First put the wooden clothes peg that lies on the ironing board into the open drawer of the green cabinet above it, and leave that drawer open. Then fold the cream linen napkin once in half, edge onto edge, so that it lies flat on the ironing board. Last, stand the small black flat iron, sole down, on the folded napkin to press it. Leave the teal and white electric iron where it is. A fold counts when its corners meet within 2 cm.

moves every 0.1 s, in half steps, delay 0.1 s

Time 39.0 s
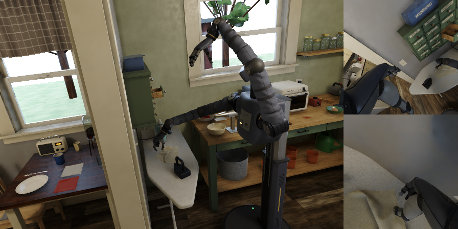C521 R454711624500600500402500480018t515524624i515570625m507544575r490541566l479539560e547660675 L540544568500600500598500520096t515512623i521394624m504394625r487393622l472396602e600549525

R484530482500502500500
R496524498
hold
hold
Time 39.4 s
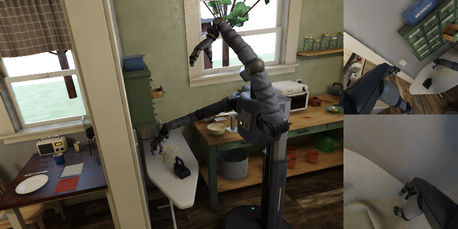C521 R451716620501600500402501481018t515524624i515570625m507544575r490541566l479539560e543663667 L540544569500600500598500519096t515512623i521394624m504394625r487393622l472396602e600549525

hold
R500512500
R500524500
R501528498
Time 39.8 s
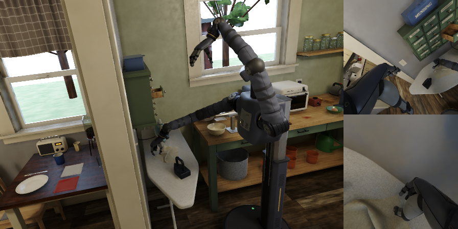C521 R451718620500600500402500481018t515524624i515570625m507544575r490541566l479539560e543663667 L541544568500600500598500519096t515512623i521394624m504394625r487393622l472396602e600549525

R501522498
R500520500e499500497
R500518500
Rt501501500
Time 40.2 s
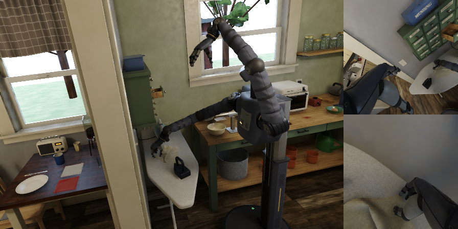C521 R451722620500600500402500481018t515524624i516569625m507544575r490541566l479539560e543665666 L540544569500600500598500519096t515512623i521394624m504394625r487393622l472396602e600549525

Rt501506499i500496499m500500498r500500499l500500499
Rt501510498i501491498m500500497r500500497l501500497
Rm500500497
Rm500500497r500500497
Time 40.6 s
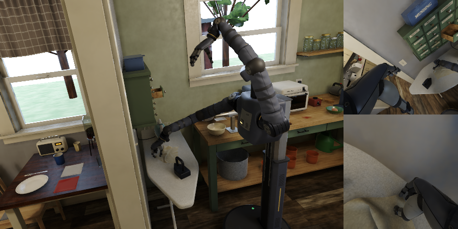C521 R451722620500600500402500481013t515526624i516564624m507544572r490541564l479539558e543664666 L541544569500600500598500519096t515512623i521394624m504394625r487393622l472396602e600549525

Rm500500497r500500497l501500497
Rt501503500i500501501m500500497
Rt500501500i499503501m500500497r500500497
Rt500500501m500500497r500501498l500501499
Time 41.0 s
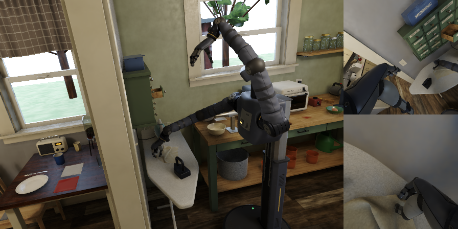C521 R451722620500600500402500481008t515530623i516561624m507544569r490540561l480539555e543664666 L541544568500600500598500519096t515512623i521394624m504394625r487393622l472396602e600549525

R500510500t500499501i499504501m499500500r500501500l499501500
Rt501503500i500499500l500501501
Rt501507499i500495499m500500499r499501499l500501500
Rm500500497r499501498l500501498
Rt501508498i500495499r500501497
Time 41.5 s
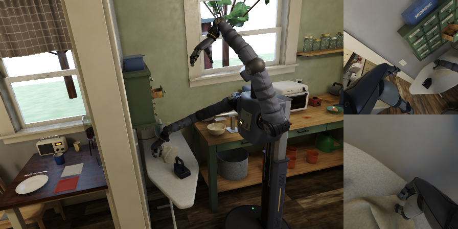C521 R451722620500600500402500481008t515530623i516561624m506544568r490541560l479540555e543664666 L541544568500600500598500520096t515512623i521394624m504394625r487393622l472396602e600549525

Rm500501498l500501498
Rt501506499i500497500m500501498r500501498l500501498
hold
Rt500504500i500498500
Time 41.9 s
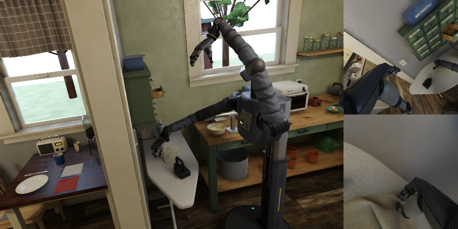C521 R451722620500600500402500481000t515536622i516557623m506545564r490542557l478542552e543664666 L541544568500600500598500519096t515512623i521394624m504394625r487393622l472396602e600549525

Rt501505499i501497499
Rr500500499
hold
hold
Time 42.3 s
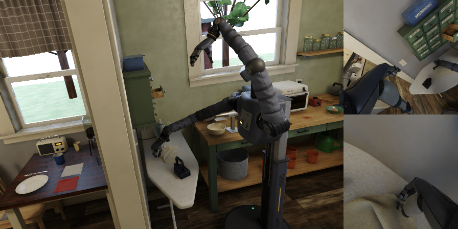C521 R451722620500600500402500481000t515538622i517554623m506545563r490543556l478542551e543664666 L541544568500600500598500520096t515512623i521394624m504394625r487393622l472396602e600549525

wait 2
R497494501
R500478500
R501464498500502500500t500503500
R506458496
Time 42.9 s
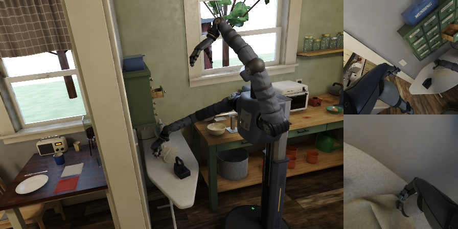C521 R451720620500600500402500481000t516539622i517554623m506545563r490543556l478542551e543664666 L540544569500600500598500520096t515512623i521394624m504394625r487393622l472396602e600549525

R518456490499506502500i500498500
R529458485500510500500i500497500
R540464479500512500500t500503499
R546468475500514500500i500496499
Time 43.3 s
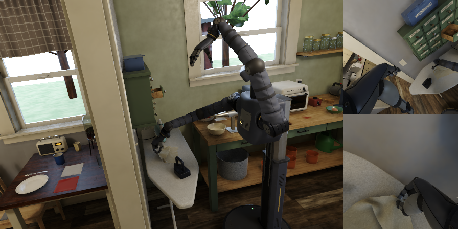C521 R455712618500600500401500486000t515540623i517555623m506545563r490543556l478542551e544662669 L541544569500600500598500519096t515512623i521394624m504394625r487393622l472396602e600549525

R550474472501516498500t500505499i500496499
R551478470501516498500
R553492469501518498500t501505499
R553508469500518500500i501495498
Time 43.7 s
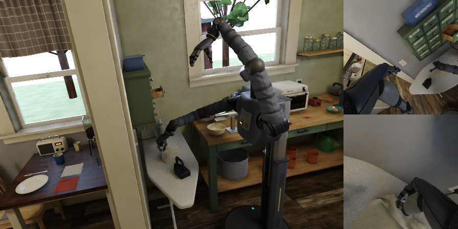C521 R465705612500600500400500497000t515540623i516554624m506545563r490543556l478542551e546662671 L540544569500600500598500519096t515512623i521394624m504394625r487393622l472396602e600549525

R550524472500518500500t501505498
R546536475501518498500i501494498
R542540475501518498500e505522485
R539538476500516500500
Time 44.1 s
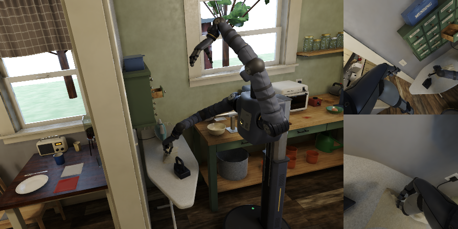C521 R476710606500600500401500511000t515540623i517554624m506545563r490543556l478542551e548667670 L540544569500600500598500519096t515512623i521394624m504394625r487393622l472396602e600549525

R536534479500510500500
R532530482501506498500
R525524487
R518518489
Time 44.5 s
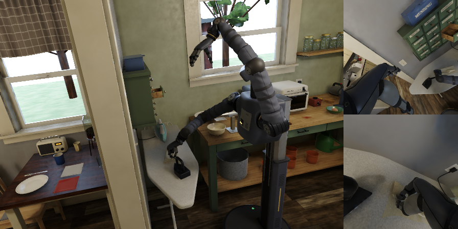C521 R483717602500600500402500520000t515540623i517554624m506545563r490543556l478542551e549671667 L540544568500600500598500519096t515512623i521394624m504394625r487393622l472396602e600549525

R511510494
hold
hold
hold
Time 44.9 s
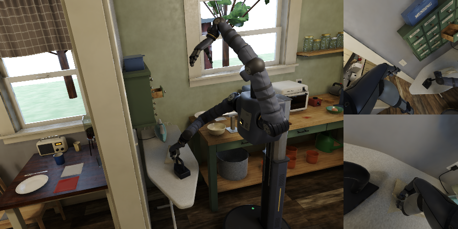C521 R486720600500600500402500520000t515540623i517554624m506545563r490543556l478542551e550673667 L540544569500600500598500519096t515512623i521394624m504394625r487393622l472396602e600549525

hold
hold
R497500501
hold
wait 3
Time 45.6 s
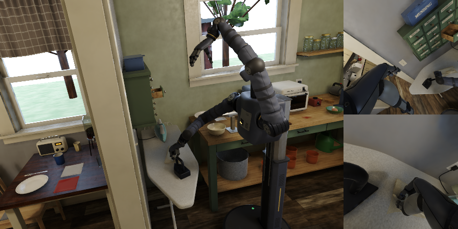C521 R486720601500600500402500520000t515540623i517554624m506545563r490543556l478542551e550673667 L540544569500600500598500519096t515512623i521394624m504394625r487393622l472396602e600549525

hold
Rt500503499i500497499
Rt500491501i499509501m500500502r500498502l500499501
Rt500476502i499524502m500499507r500498507l500499504
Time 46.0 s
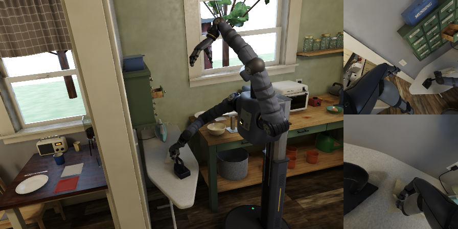C521 R486720601500600500402500520000t515540623i516554624m506545563r490543556l478542551e550673667 L540544569500600500598500519096t515512623i521394624m504394625r487393622l472396602e600549525

Rt500470501i499529501m500499510r500498506l501498505
hold
Rm500500505r500500502l500499502
Rt500496500r500500502l500500502
